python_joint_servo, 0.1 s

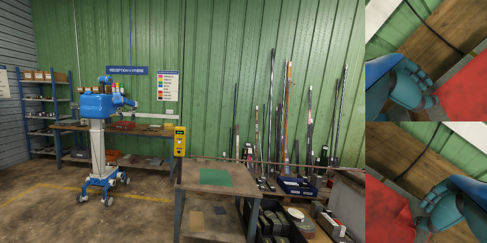R joints 71 31 -81 53 -101 47 -135, 714 -93 138, -24 20 -95, 97 0 -25, 20, tips 15 29 124, 21 65 125, 4 64 125. L joints 63 24 -56 46 52 -62 33, 727 128 133, -25 0 -97, -97 0 25, 20, tips 15 -30 124, 21 -64 125, 4 -64 125. Torso joints 801. Base. Camera -1911 -1379 653, 98 13 -18, 14 -99 4
right.servo_j([1.234, 0.548, -1.422, 0.930, -1.763, 0.822, -2.356])
right.gripper.move(0.020)
right.move_thumb(0.015, 0.029, 0.124)
right.move_index(0.021, 0.065, 0.125)
right.move_middle(0.004, 0.064, 0.125)
left.servo_j([1.094, 0.418, -0.973, 0.797, 0.910, -1.086, 0.584])
left.gripper.move(0.020)
left.move_thumb(0.015, -0.030, 0.124)
left.move_index(0.021, -0.064, 0.125)
left.move_middle(0.004, -0.064, 0.125)
torso.move(0.801)
base.move(0.000, 0.000, 0.000)

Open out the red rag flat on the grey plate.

right.servo_j([1.248, 0.579, -1.443, 0.994, -1.817, 0.804, -2.298])
right.move_middle(0.004, 0.063, 0.125)
left.servo_j([1.080, 0.457, -0.976, 0.885, 0.873, -1.082, 0.638])
left.move_thumb(0.015, -0.029, 0.124)
left.move_middle(0.004, -0.065, 0.125)
